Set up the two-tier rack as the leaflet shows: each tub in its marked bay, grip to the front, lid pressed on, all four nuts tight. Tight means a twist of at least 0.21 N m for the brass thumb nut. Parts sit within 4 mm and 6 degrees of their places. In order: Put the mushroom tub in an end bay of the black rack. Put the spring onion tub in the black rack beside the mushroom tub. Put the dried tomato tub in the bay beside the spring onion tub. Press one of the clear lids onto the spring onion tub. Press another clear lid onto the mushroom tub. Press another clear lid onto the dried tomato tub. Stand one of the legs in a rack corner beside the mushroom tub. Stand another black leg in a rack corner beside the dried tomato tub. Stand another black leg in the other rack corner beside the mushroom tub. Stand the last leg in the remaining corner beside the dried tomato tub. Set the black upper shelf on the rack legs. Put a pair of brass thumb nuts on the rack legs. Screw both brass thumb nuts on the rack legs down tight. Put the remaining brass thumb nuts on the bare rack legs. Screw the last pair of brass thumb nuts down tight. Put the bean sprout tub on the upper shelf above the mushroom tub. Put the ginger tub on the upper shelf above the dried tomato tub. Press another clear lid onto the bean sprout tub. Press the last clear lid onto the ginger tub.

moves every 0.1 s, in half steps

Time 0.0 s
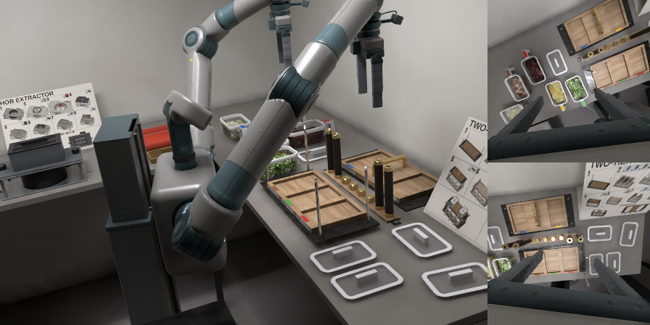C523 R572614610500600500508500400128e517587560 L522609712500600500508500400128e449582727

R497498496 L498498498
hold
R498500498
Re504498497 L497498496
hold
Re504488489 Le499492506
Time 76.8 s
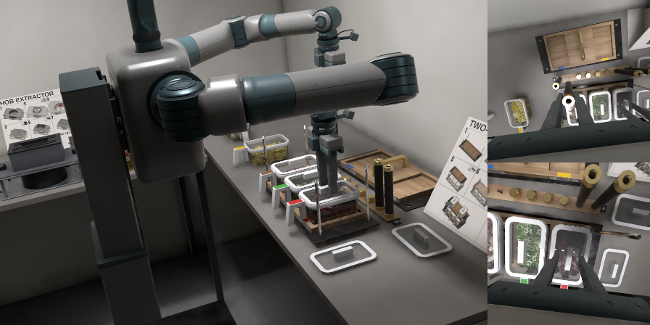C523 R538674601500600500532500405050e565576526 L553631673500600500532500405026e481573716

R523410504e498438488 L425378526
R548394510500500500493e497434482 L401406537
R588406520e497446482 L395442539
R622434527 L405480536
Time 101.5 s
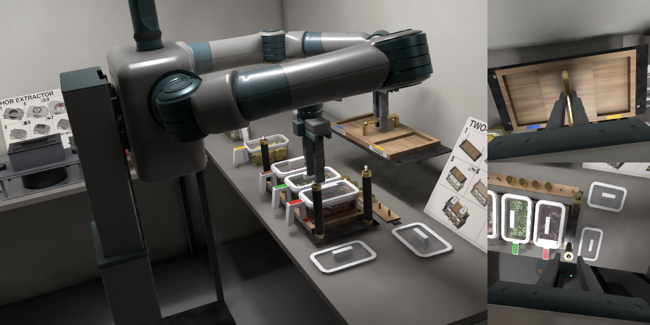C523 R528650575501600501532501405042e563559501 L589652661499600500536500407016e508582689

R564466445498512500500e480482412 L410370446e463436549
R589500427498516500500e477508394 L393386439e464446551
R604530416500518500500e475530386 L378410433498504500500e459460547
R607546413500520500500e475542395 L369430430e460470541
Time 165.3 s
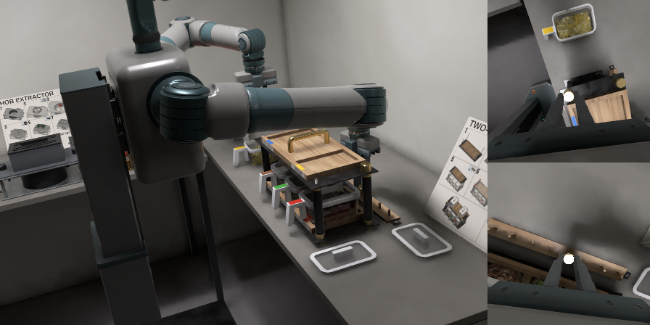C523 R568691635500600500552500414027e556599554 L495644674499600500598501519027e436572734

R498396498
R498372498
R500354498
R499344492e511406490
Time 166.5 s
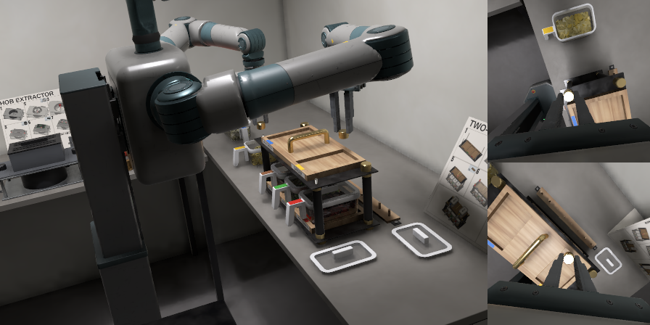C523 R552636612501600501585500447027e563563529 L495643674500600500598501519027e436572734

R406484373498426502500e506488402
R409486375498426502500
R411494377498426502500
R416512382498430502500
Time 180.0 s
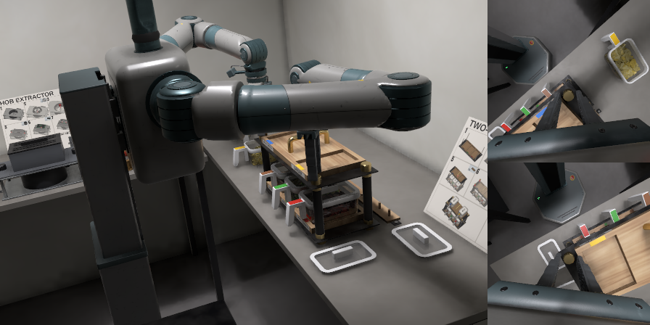C523 R527651575499600500520500598040e564580499 L496651670500600500513500599039e441572733

R497500496500356500500e500496500 L497498496500356500500e502500500
R500498498502356500500 L498498498500356500500
R498498498502356500500 L498498498500356500500
R500498498500356500500e500494500 L500498498500356500500e502500500
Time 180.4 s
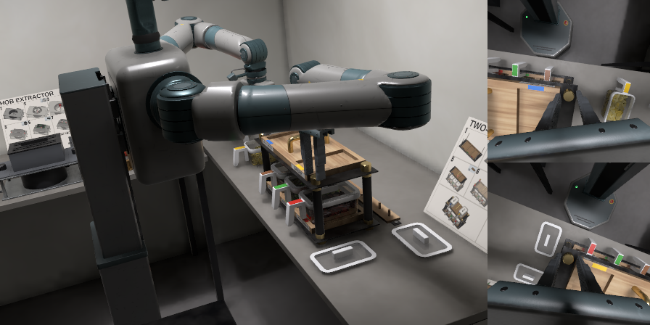C523 R527651575499600500439500580040e564580499 L496651670500600500434500575039e440572734

R500498498500354500500 L500498498500354500500
R500498498500354500500 L500498498500354500500
R500498498500354500500e500496498 L500498498502356500500
R500498498500356500500 L500498498502356500500
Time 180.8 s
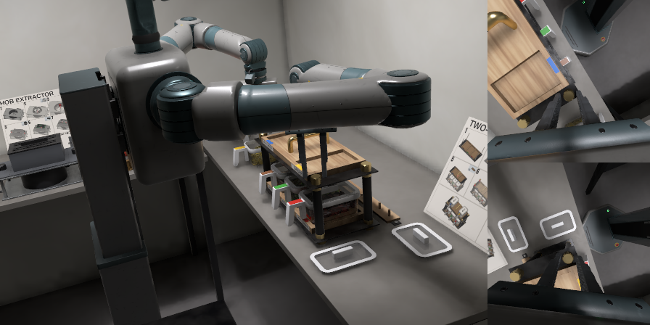C523 R527651575500600499401500517040e564579500 L496651670500600500400500510039e440573734

R500498498502356500500e502490498 L497498496500356500500e506498497
R498500498500356500500 L497498496500356500500
R497500496500356500500 L498498498500356500500
R497500496500356500500e500496498 L500498498500356500500
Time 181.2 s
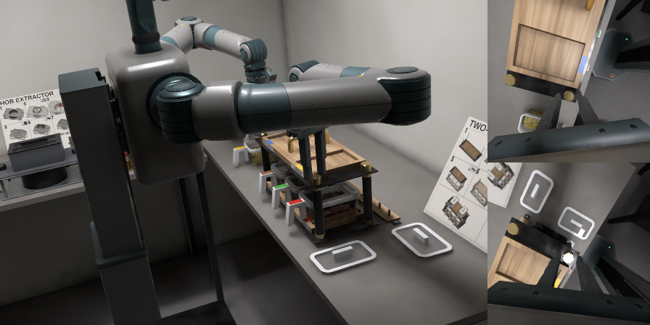C523 R527651575500600500430500429040e564578500 L496651670500600500435500424039e440573734

R497500496500356500500 L500498498500354500500e504500499
R498500498500354500500 L498498498500354500500
R498498498500354500500 L498496498500356500500
R498498498500354500500e499496496 L498498498500356500500e500500502
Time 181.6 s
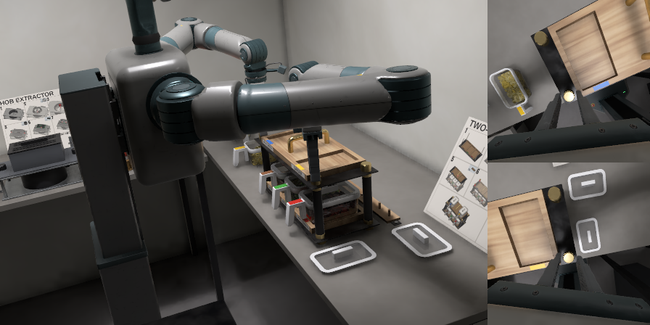C523 R527651575501600500508500400040e564577500 L496651670500600500514500401039e440573734

R498500498500356500500 L497500496500356500500
R499502496500356500500e500490498 L499502496500356500500
R499502496500356500500 L499502496500356500500
R500500498500356500500 L500500498500356500500
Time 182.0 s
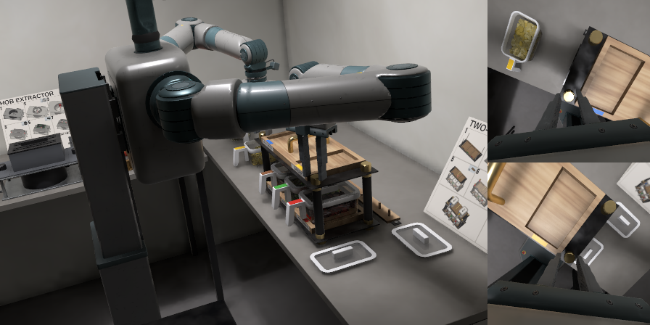C523 R527651575500600500580500440040e564576499 L496651670500600500584500445039e441573734

R498500498500356500500 L498500498500354500500
R498498498500354500500 L498498498500354498500e500502498
R498498498500376500500e500494502 L498498498500376498500
R498498498502422500500 L497496496500422500500e502498500
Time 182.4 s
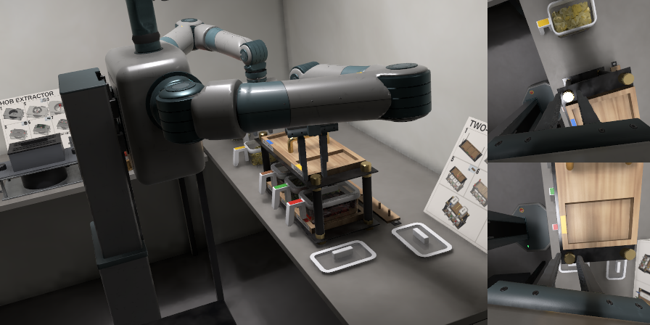C523 R527652575500600500598500519040e564576499 L496652670500600500597500526039e440574734

R500498498502464500461 L497496496500466500461
hold
L500498498
hold
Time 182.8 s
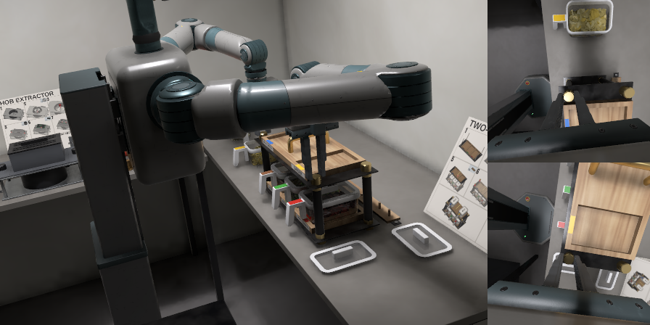C523 R528651576500600501594500535027e564575499 L496651670500600500592500540027e440574734

hold
hold
R495498495500548500500 L500498498500546500500
R495498495500596500500e498502502 L500498498500594500500
R495498495498634500500 L500498498500632500500e504498499
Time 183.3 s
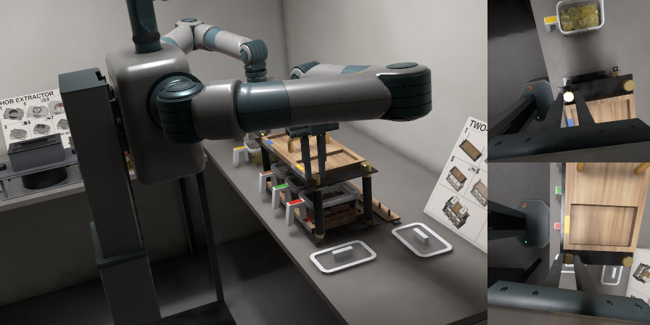C523 R528651576500600501599500514027e564576499 L496651670500600500598500519027e440574734

R495498495498644500500 L500498498500642500500
R495498495498646500500 L500498498500646500500
R493498495500646500500 L500498498500646498500e502494500
R493498495500646502500 L500498498500646498500
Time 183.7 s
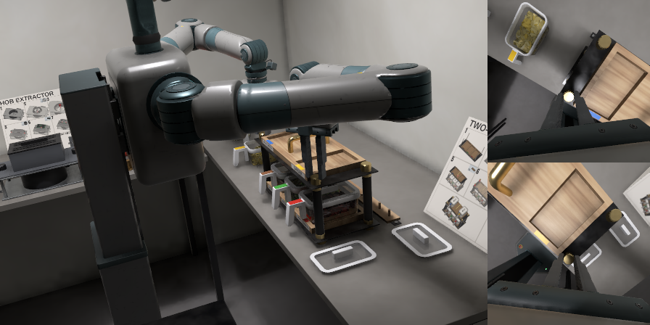C523 R528651576501600501576500435027e564576499 L496651670499600500579500439027e440574734

R493498495500646502500 L500498498500644498500
R493500495500646502500e500506500 L500498498500644498500
R491500495501648504500 L500498498500644500500
R491500495501648504500 L500498498500644500500e506496499
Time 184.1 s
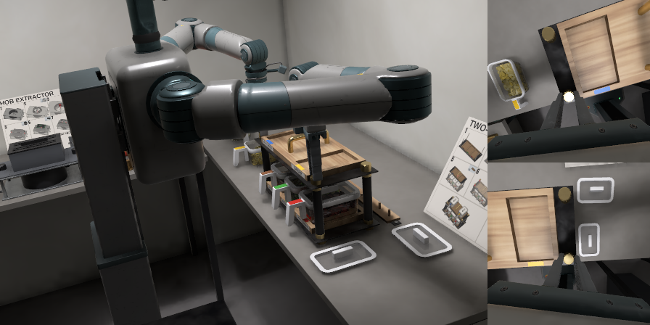C523 R528651575502600500501500400027e564577500 L496652670499600500507500400027e440574734

R491500497503648504500 L500498498500646498500
R491500497502646502500 L500498498500646498500
R491500497502646502500e497508496 L500498498500646498500e506496497
R491500497502646502500e499506496 L500498498500644500500
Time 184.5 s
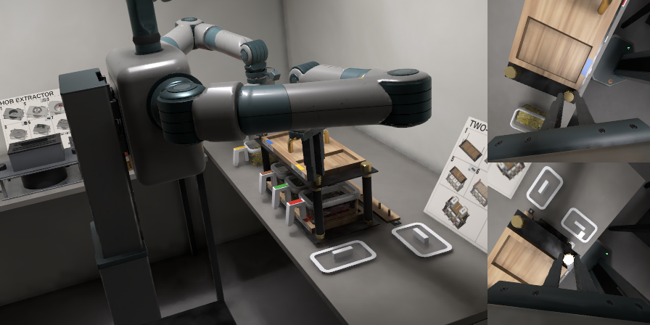C523 R528651575501600499425500433027e564579500 L496652670499600500429499430027e440573733

R491500497502646502500e499504496 L500498498500644498500
R491498497502648502500 L500498500500644498500
R494498499500648502500 L500498498500644500500
R494498499500646502500 L500498498500644498500e502500500
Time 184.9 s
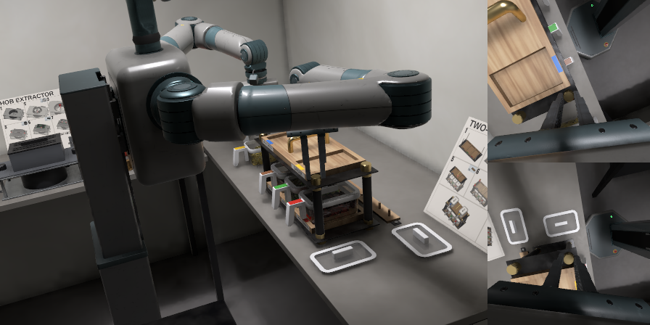C523 R528652575500600500401500513027e564580499 L496652670499600500400499507027e440573733

R494498499500646502500 L500498500500646498500
R494498499500646502500e498508502 L500498498500646498500
R494498499500648500500 L497498492500650500500
R494498499502648500500 L492498487498650502500e506496499
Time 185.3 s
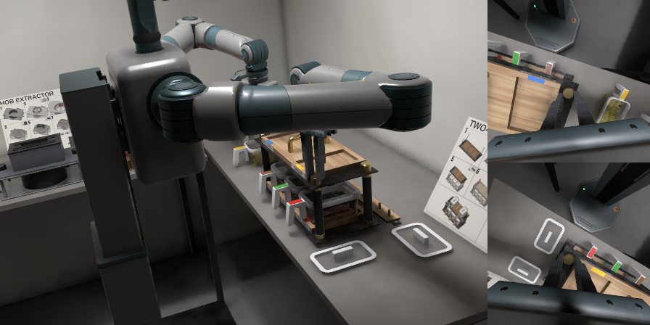C523 R527652575499600499444500583027e564581499 L498652672501600502437500578027e441573734

R496498499502648500500 L483498484499654504500e504494499
R496498499502648498500 L475498484499654508500e502494502
R495498497500646498500 L467500487500652510500e502498500
R497498494500646498500e499506494 L467500495504648512500e506498501
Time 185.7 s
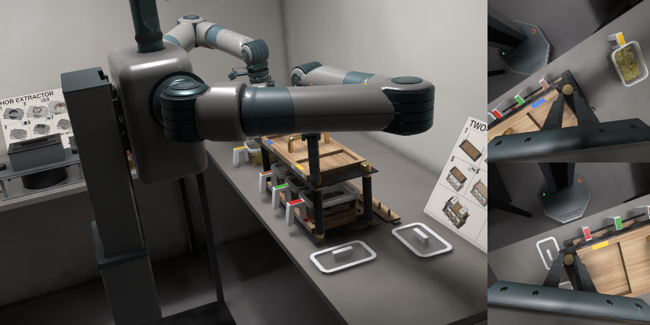C523 R527652576499600501526500596027e564582499 L500651669505600500520499598024e441572733

R497496494498612498500 L466500504504614512500
R497496492498568498515 L469500511504566512515
R495496493498528498512
hold
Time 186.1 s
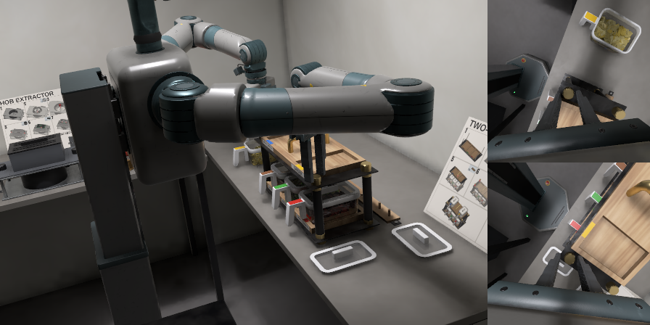C523 R527651575499600501569500573040e564583499 L496651670502600499564500577039e439572734

hold
R506502497498498500500
R504500497500468500500 L503496495502468502500
R500494498500424500500 L499490496502426500500
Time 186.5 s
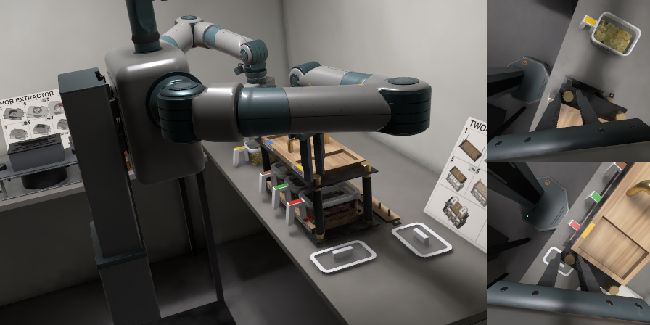C523 R527651575499600500566500575039e564583499 L496652670500600500562500578039e441572733

R496492499500388500500 L498490498502388498500
R498494498500370498500e500490500 L503490495499370496500e500496498
R501498496500364500500 L513490496499364496500e500494500
R505502495500362500500 L524490496501360494500e502496500
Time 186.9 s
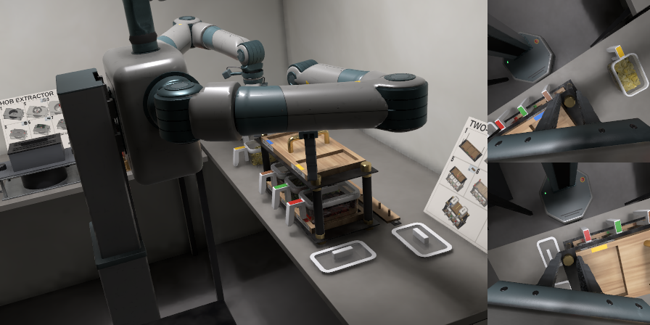C523 R526650576500600500502500600039e564581499 L493651670499600501500499600039e440571733

R508502497500362502500 L517496495500360498500e502502500
R502502498500362500500 L501500496500362498500e496502501
R494496499502364500500 L491498497500364498500
R491496497502364500500 L491496497502364498500
